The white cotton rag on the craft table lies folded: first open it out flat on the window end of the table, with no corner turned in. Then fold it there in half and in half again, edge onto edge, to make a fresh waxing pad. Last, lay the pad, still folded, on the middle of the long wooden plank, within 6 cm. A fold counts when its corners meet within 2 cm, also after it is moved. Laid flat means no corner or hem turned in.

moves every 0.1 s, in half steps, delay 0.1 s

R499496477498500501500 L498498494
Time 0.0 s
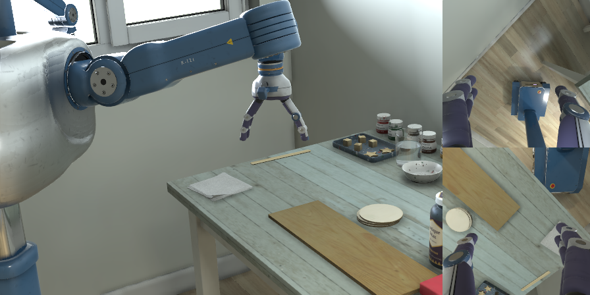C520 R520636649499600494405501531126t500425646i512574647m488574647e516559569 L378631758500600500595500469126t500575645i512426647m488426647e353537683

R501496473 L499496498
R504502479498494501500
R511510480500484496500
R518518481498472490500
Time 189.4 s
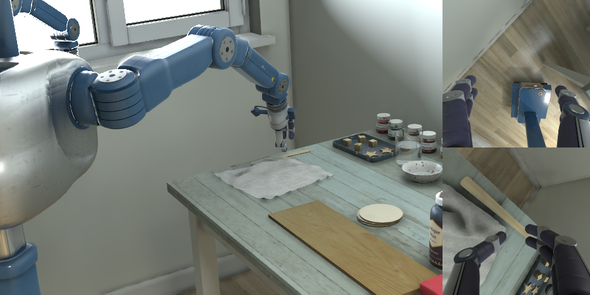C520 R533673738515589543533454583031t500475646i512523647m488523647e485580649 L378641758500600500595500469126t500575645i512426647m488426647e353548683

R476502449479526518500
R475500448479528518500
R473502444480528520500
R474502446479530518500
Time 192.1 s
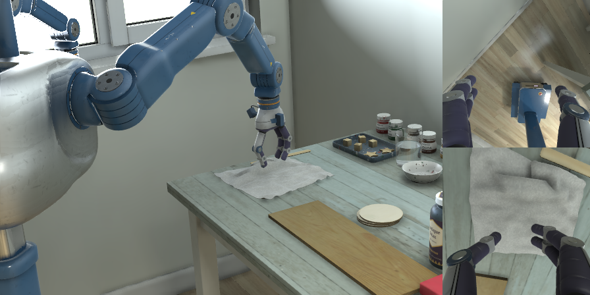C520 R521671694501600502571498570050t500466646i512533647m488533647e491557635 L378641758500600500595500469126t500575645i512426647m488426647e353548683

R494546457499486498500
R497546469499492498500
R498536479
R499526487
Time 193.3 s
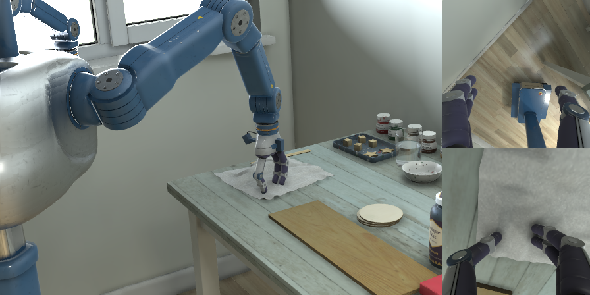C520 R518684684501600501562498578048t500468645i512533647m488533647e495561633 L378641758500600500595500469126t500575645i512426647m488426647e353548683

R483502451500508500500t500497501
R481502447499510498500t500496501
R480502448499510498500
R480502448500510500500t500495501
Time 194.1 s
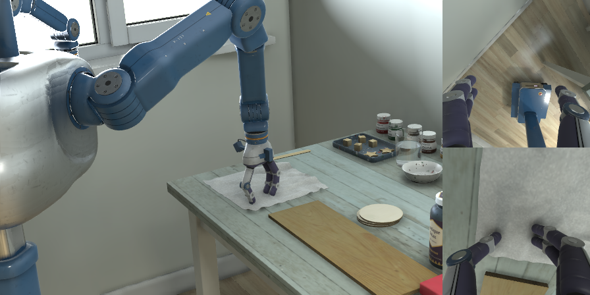C520 R510684668501600501571498571050t500466645i512533647m488533647e501556621 L378641758500600500595500469126t500575645i512426647m488426647e353548683

hold
hold
hold
R491502475
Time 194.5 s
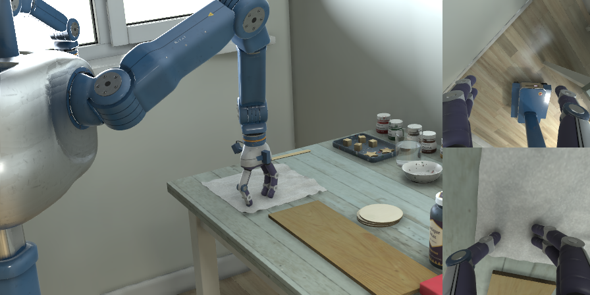C520 R509684665501600501572499569051t500465645i512533647m488533647e503556618 L378641758500600500595500469126t500575645i512426647m488426647e353548683

R484502463
R482502458
R482504460
R487504471t500497501
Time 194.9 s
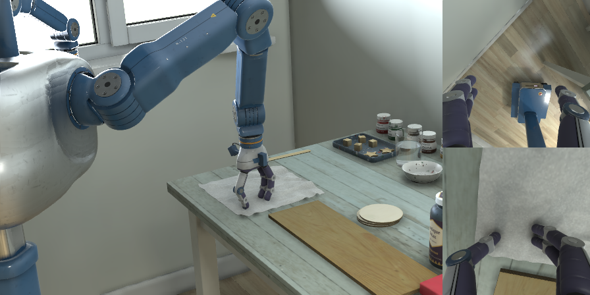C520 R506684661501600501572499569051t500465645i512533647m488533647e505556614 L378641758500600500595500469126t500575645i512426647m488426647e353548683

R494500481
R497482484t500497501
R500464485
R498468486t500501500
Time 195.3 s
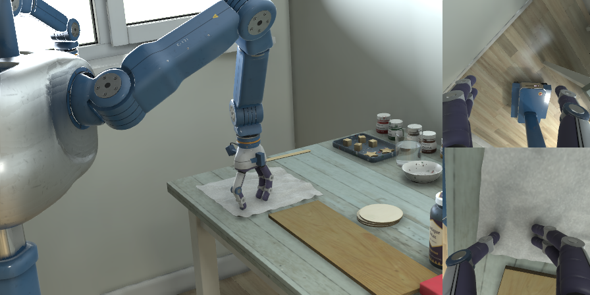C520 R505682660501600501572499569053t500463646i512533647m488533647e506555611 L378642758500600500595500469126t500575645i512426647m488426647e353548683

R498484486t500502499
Rt500503499
hold
hold
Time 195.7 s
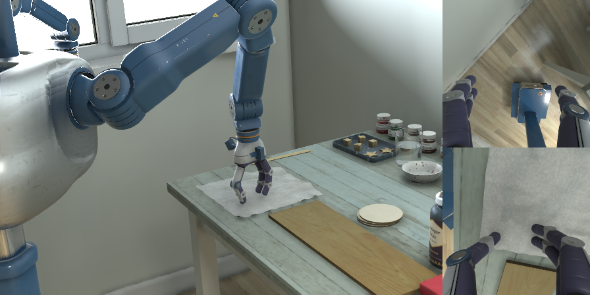C520 R505679659501600501572498569051t500465646i512533647m488533647e507554607 L378641758500600500595500469126t500575645i512426647m488426647e353548683

hold
R503472503499494498500t500505500i500495500m500495500
R509452526497484499500
R517458549498474501500t500505500i500495500m500495500
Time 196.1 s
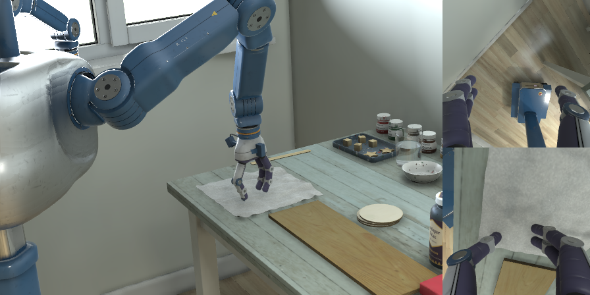C520 R506676662502600501570498572046t500468645i512531647m488531647e506552608 L378641758500600500595500469126t500575645i512426647m488426647e353548683

R522476567500468500500t500502500i500499500m500499500
R525486577500464500500t500507498i500494499m500495499
R524488579500462500500t500503499i500497499m500497499
R522492580502462499500t500509498i500493499m500493499
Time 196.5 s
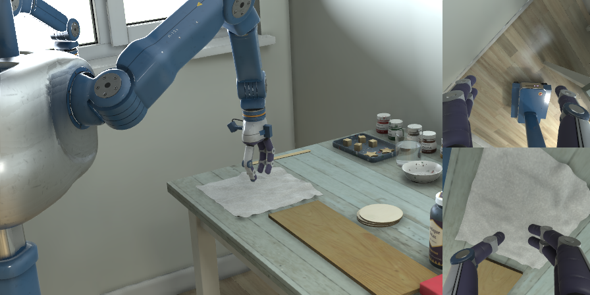C520 R511671678501600500550499586036t500474645i512526646m488526646e496548622 L378641758500600500595500469126t500575645i512426647m488426647e353548683

R519496579502462499500t500498501i500500501m500500501
R518500577500462500500
R518504577501462502500
R517510575503464501500
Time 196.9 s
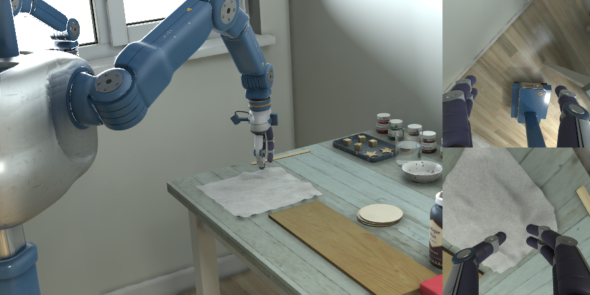C520 R515670694501600500527499596033t500475645i512525647m488524647e488555637 L378641758500600500595500469126t500575645i512426647m488426647e353548683

R515512570502466499500i500501500m500501500
R511510556500472500500
R505508537500478500500
R501504513500488500500
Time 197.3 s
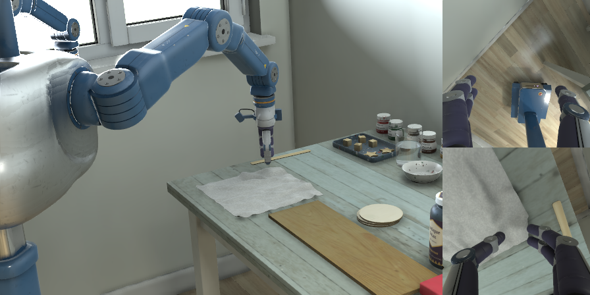C520 R518674712500600500501500600036t500473645i512526647m488526647e483569647 L378641758500600500595500469126t500575645i512426647m488426647e353548683

R500500496
R500496489502500499500
hold
hold
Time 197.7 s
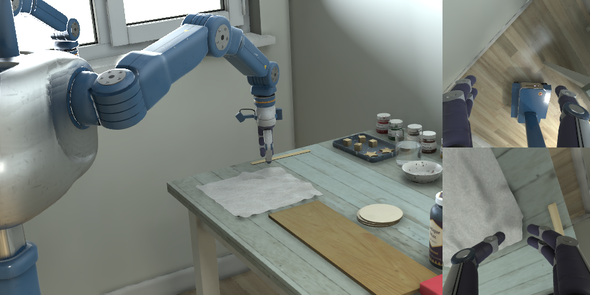C520 R519674714500600500497500600036t500473645i512526647m488526647e483573649 L378641758500600500595500469126t500575645i512426647m488426647e353548683

hold
R497500488
R496508486
R495524485498506501500
R496536482
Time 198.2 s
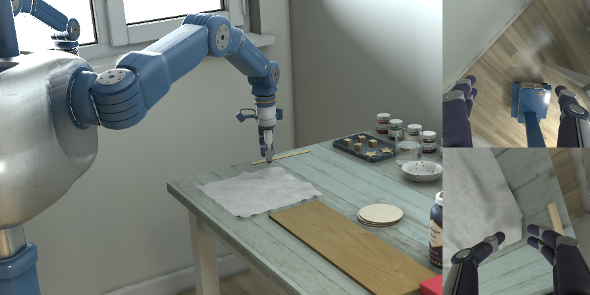C520 R519674714500600501497499600036t500473645i512526647m488526647e483573649 L378641758500600500595500469126t500575645i512426647m488426647e353548683

R498540481497504499500
R496536482497504499500
R495530483498502501500
R493520483
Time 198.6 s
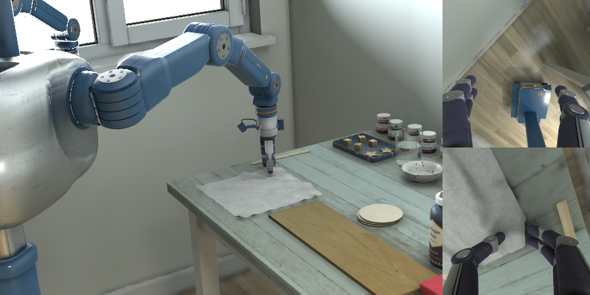C520 R519682713500600500501500600036t500473645i512526647m488526647e483579650 L378641758500600500595500469126t500575645i512426647m488426647e353548683

hold
hold
hold
R493506479t500504500i500495500m500495500
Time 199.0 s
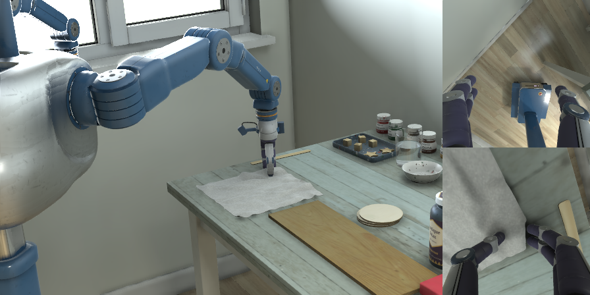C520 R520684714500600500500500600036t500473645i512526647m488526647e483581650 L378641758500600500595500469126t500575645i512426647m488426647e353548683

R492506477
R494504476t500504500i500495500m500495500
R494504476500500500500t500504500i500495500m500495500
R494504476t500504501i500495500m500495500
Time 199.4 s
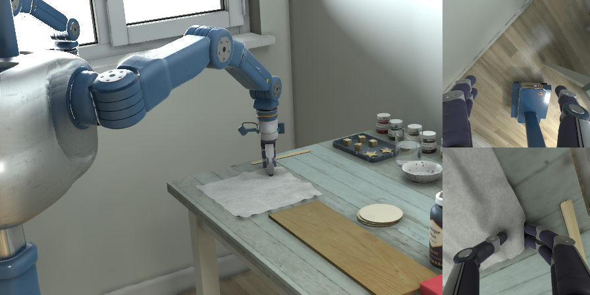C520 R520684713500600500500500600027t500477645i512521647m488521647e483580650 L378641758500600500595500469126t500575645i512426647m488426647e353548683

R497502477t500504501i500495500m500495500
R498502479t500503501i500495500m500495500
R498502481t500504500i500495500m500495500
R498500481500502500500t500504500i500495500m500495500
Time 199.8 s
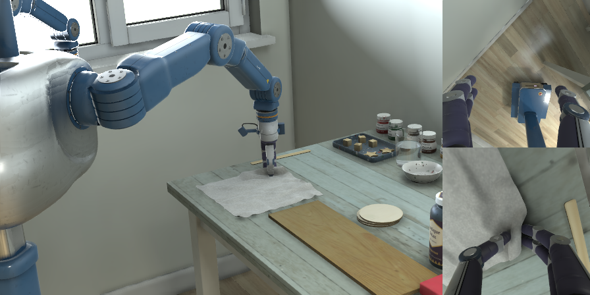C520 R520684711500600501500499600016t500483645i512516647m488516647e484578649 L378641758500600500595500469126t500575645i512426647m488426647e353548683

R496500482t500504501i500495500m500495500
R497500484502500499500t500503501i500495500m500495500
R498500486t500503501i500495500m500495500
Rt500504501i500494500m500494500
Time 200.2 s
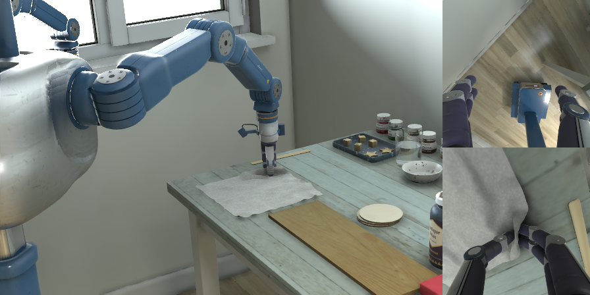C520 R520684709500600501500499600005t500489645i512510647m488510647e485576648 L378641758500600500595500469126t500575645i512426647m488426647e353548683

Rt500504501i500494500m500494500
Rt500504500i500494499m500494499
R500500491t500501499m500496499
R499488483t500507497i500494497m500494497
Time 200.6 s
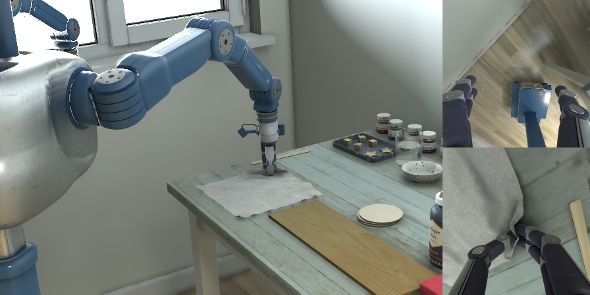C520 R520683709500600502500498600000t500492646i512506648m488506648e485576648 L378641758500600500595500469126t500575645i512426647m488426647e353548683

R499470472497500499500t500511495i500490496m500490496
R501456467t500515493i500488494m500488494
R500458470
R499472478
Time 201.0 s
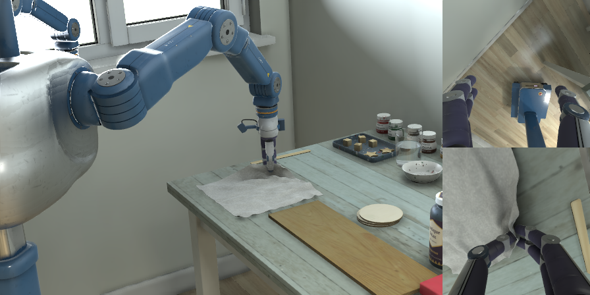C520 R519678705500600501500499600000t500492646i512505647m488504647e486569645 L378641758500600500595500469126t500575645i512426647m488426647e353548683

hold
hold
hold
hold
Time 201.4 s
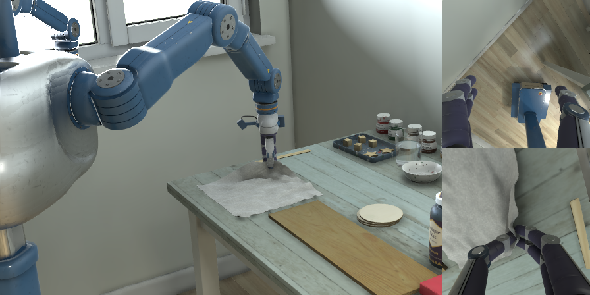C520 R520676704500600500500500600000t500492646i512505647m488504647e486566643 L378641758500600500595500469126t500575645i512426647m488426647e353548683

hold
hold
R501496493
hold
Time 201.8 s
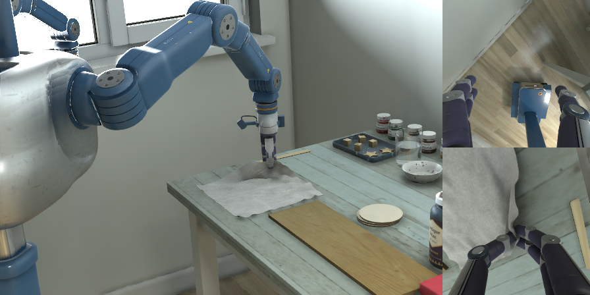C520 R519676704500600500500500600000t500492646i512505647m488504647e486566644 L378641758500600500595500469126t500575645i512426647m488426647e353548683

hold
hold
R500496476
R500500459
R500508454
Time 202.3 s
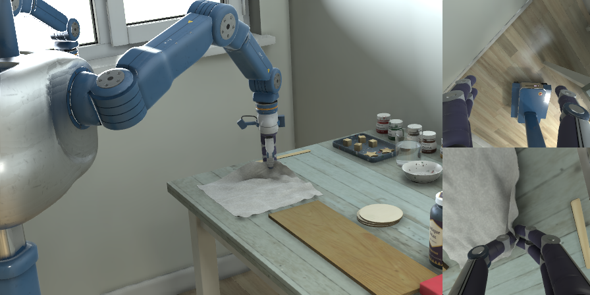C520 R520676702500600500500500600000t500492646i512505647m488504647e487565643 L378641758500600500595500469126t500575645i512426647m488426647e353548683

R501518458
R501524462
R502522469
R500512480
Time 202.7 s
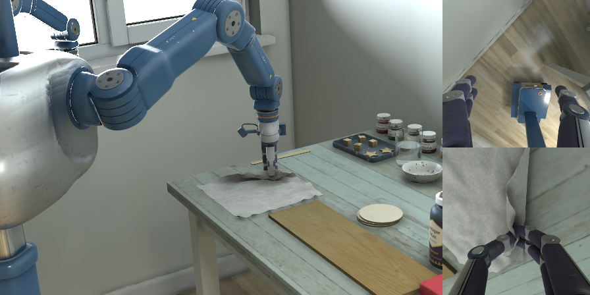C520 R519679694500600501500499600000t500492646i512505647m488504647e490563639 L378641758500600500595500469126t500575645i512426647m488426647e353548683

hold
hold
hold
R501496493i500489495
R501492493t500508496i500495497m500496497
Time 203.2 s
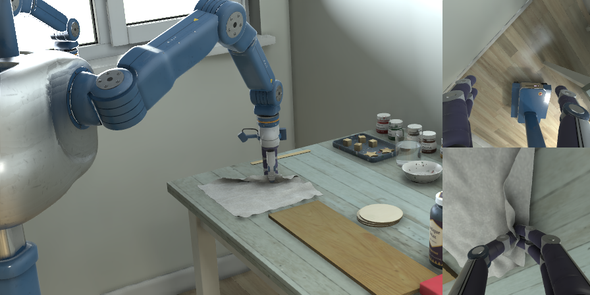C520 R519681693500600501500499600000t500492646i512505647m488504647e491563638 L378641758500600500595500469126t500575645i512426647m488426647e353548683

R501482493t500495499i500507499m500508499
R501470493t500487500i500515500m500516500
R499454494t500485500i500516500m500516500
R499448494i500511500
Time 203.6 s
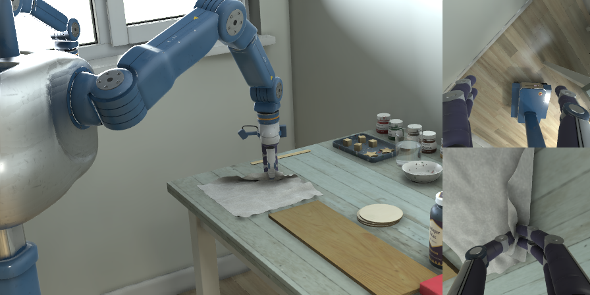C520 R520678693500600501500499600005t500488645i512510646m488510646e491561637 L378641758500600500595500469126t500575645i512426647m488426647e353548683

R501454497t500496500m500505500
R501468502
R501482502
hold
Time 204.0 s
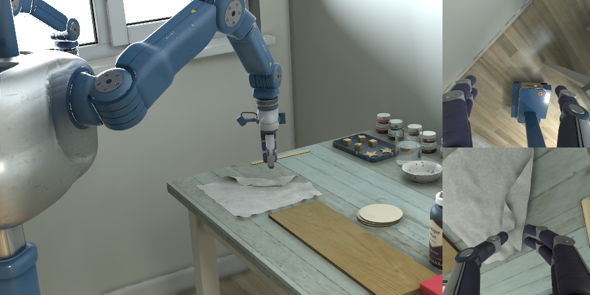C520 R519669694500600501500499600026t500478645i512521646m488521646e490556635 L378641758500600500595500469126t500575645i512426647m488426647e353548683

hold
hold
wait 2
R501500493
hold
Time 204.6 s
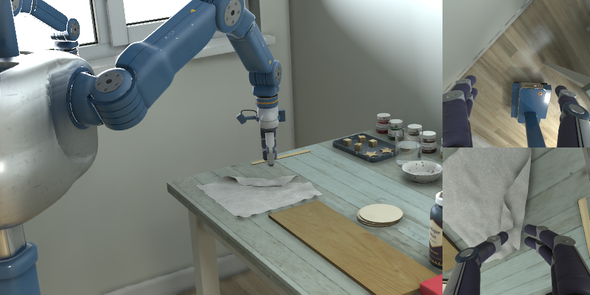C520 R519669694500600501500499600026t500478645i512521646m488521646e490556635 L378641758500600500595500469126t500575645i512426647m488426647e353548683

hold
hold
R494500476502506499500t500505500i500496500m500496500
R486508458506512498500
R484526448510516498500i500496500m500496500
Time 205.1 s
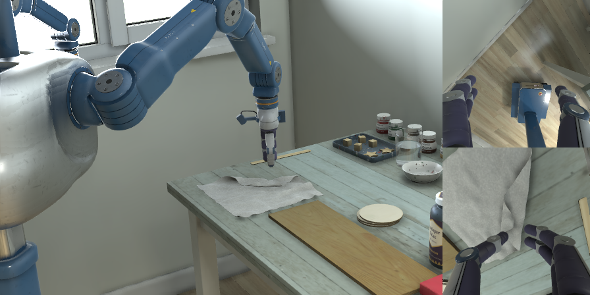C520 R519669694500600501500499600026t500478645i512521646m488521646e491555634 L378641758500600500595500469126t500575645i512426647m488426647e353548683

R485542450511516500500i500498500m500499500
R490550461506514499500t500506498i500495499m500496499
R495548474504510498500t500502500i500499500m500499500
R497536484502506499500t500506498i500496499m500495499
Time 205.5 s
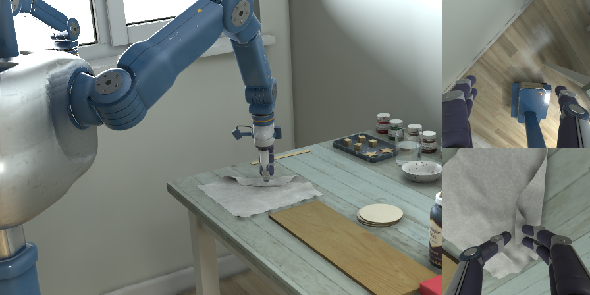C520 R516678685501600508512492599016t500484645i512516646m488517646e496555629 L378641758500600500595500469126t500575645i512426647m488426647e353548683

R497524488t500497501i500501501m500500501
R500510489
Rm500502501
R500502491t500496502
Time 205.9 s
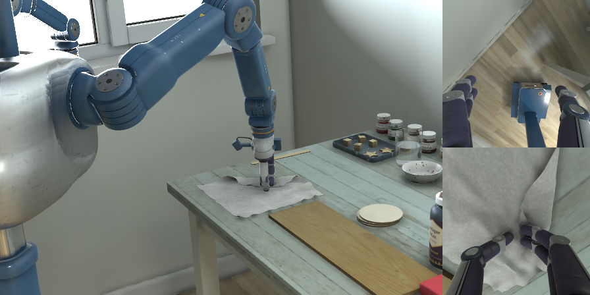C520 R515684684501600509514491599012t500486644i512515646m488515646e496559630 L378641758500600500595500469126t500575645i512426647m488426647e353548683

Rt500496502
Rt500494502i500503501m500503501
R501502497497500499500t500480501i500516500m500517500
R503502507496500500500t500469500i500527499m500527499
R504504514494500501500t500468499i500528498m500528498
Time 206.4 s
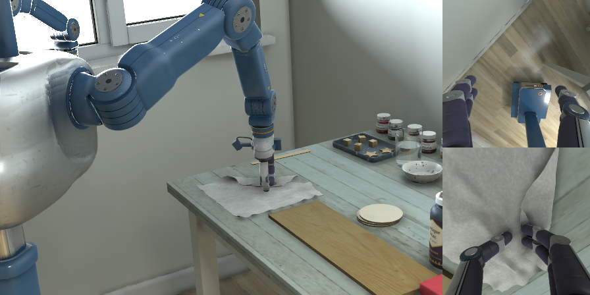C520 R516684684502600509514491599014t500485645i512516647m488516647e496559631 L378641758500600500595500469126t500575645i512426647m488426647e353548683

R503504516t500473499i500514499m500512499
R500504511t500481499i500501500m500500501
R499502498500500500500t500504502i500494501m500494501
R499502492t500516501i500491500m500491500
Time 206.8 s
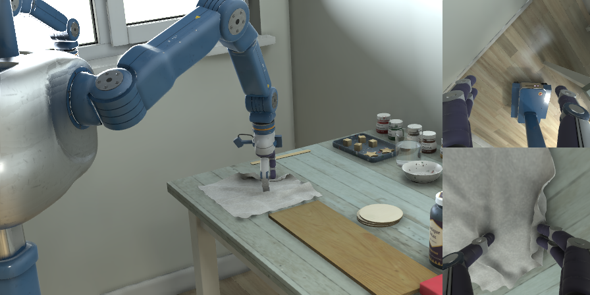C520 R516684689501600505514494599069t500456643i512542646m488542646e493561636 L378641758500600500595500469126t500575645i512426647m488426647e353548683

Rt500523499i500489499m500489499
Rt500520498
Rt500513498i500493499m500493499
Rt500507500i500494500m500494500
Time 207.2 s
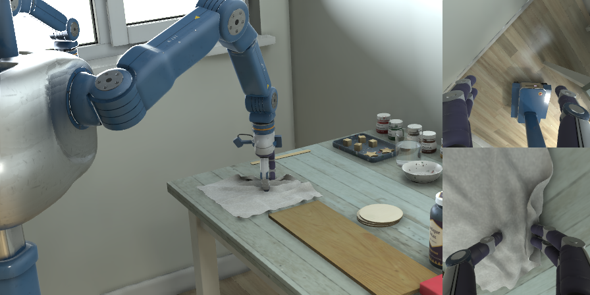C520 R516684689501600505514495599041t500472643i512530645m488530646e493561636 L378641758500600500595500469126t500575645i512426647m488426647e353548683

Rt500503501i500496500m500497500
Rt500500502i500498501
Ri500499501
Rm500499501
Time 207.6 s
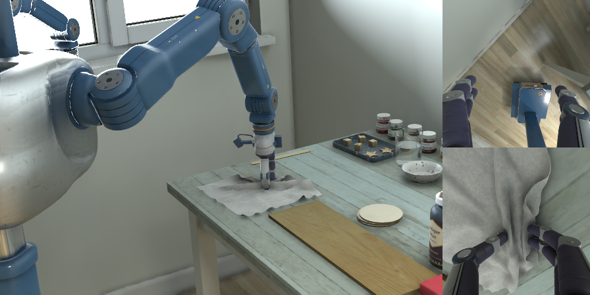C520 R516684689501600506514494599031t500478643i512526645m488526645e493561636 L378641758500600500595500469126t500575645i512426647m488426647e353548683

hold
Rt500498501
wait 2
R506502513496500500500t500497502i500501501m500501501
R510504533494502501500t500486505i500512504m500512503
R508504543t500465505i500528504m500533504
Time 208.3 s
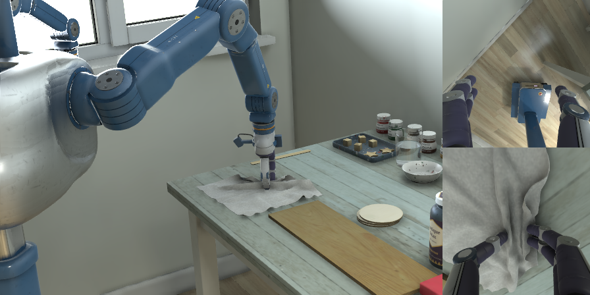C520 R516684689501600505514494599031t500477644i512525646m488525646e492562637 L378641758500600500595500469126t500575645i512426647m488426647e353548683

R506508539498500501500t500457501i500544501m500541501
R504512533t500462497i500538497m500535497
R502514525t500468492i500528494m500526494
R501510513t500479491i500511497m500512497
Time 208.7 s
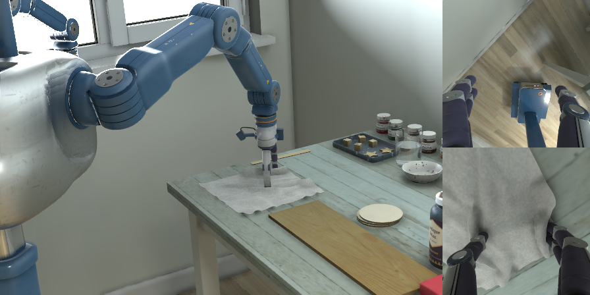C520 R518683700501600501515499599112t500435649i512565650m488564649e488568643 L377641758500600500595500469126t500575645i512426647m488426647e353548683

Rt500488493m500504499
Rt500494496
Rt500500499i500498500
Rt500507504m500499500
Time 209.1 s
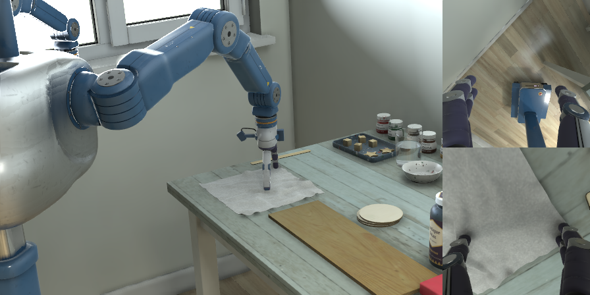C520 R519685702501600503515497599126t500416640i512577646m488575646e487570645 L378641758500600500595500469126t500575645i512426647m488426647e353548683

Rt500509505i500497500m500499500
Rt500508505i500497501m500499500
Rt500508504
Rt500508504i500500501
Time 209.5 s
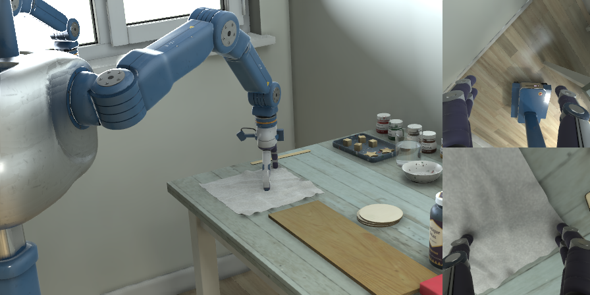C520 R518684702500600502515498599126t500419642i512574646m488574646e487570645 L378641758500600500595500469126t500575645i512426647m488426647e353548683

R500500496t500509504
R500492496t500509504
R500482496
R500468496t500506502
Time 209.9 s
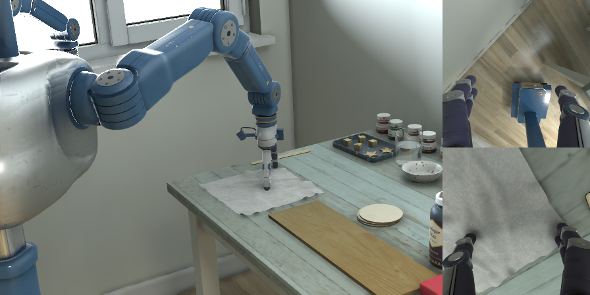C520 R518684702500600502514498599126t500425646i512574647m488574646e487569645 L378641758500600500595500469126t500575645i512426647m488426647e353548683

R499462494t500499500
R499470494t500496498
Rt500495498
hold
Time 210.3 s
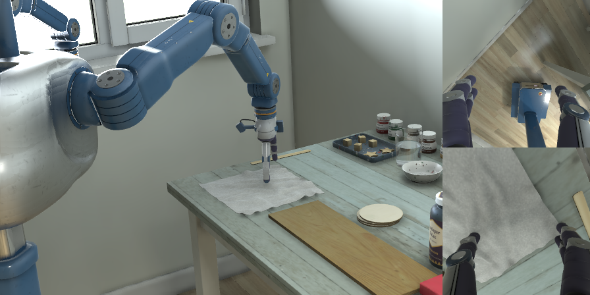C520 R518678702500600503514497599126t500429647i512574647m488574646e487565643 L378641758500600500595500469126t500575645i512426647m488426647e353548683

hold
hold
R500490496499490498500t500505500i500494500m500493500
R501484497499480498500t500512500i500488500m500487500
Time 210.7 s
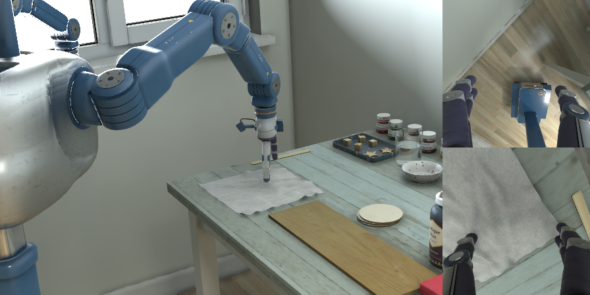C520 R518678702500600502514497599126t500425646i512574647m488574646e487565643 L378641758500600500595500469126t500575645i512426647m488426647e353548683

R502478499497472499500t500511500m500488500
R502474499497468499500t500510499i500490499m500489499
R501472502497464499500t500507500i500490500m500488500
R500472500497466499500t500506500i500489500m500489500
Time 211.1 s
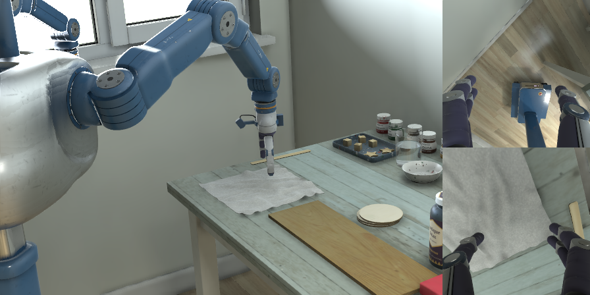C520 R519674703501600501495499600106t500438646i512561647m488559647e486563643 L378641758500600500595500469126t500575645i512426647m488426647e353548683

R499476498499472498500t500506500i500490500m500494500
R501482497500478500500t500507500i500496500m500496500
R502490495500488500500t500507500i500497500
R502496495t500499500i500498500m500496500
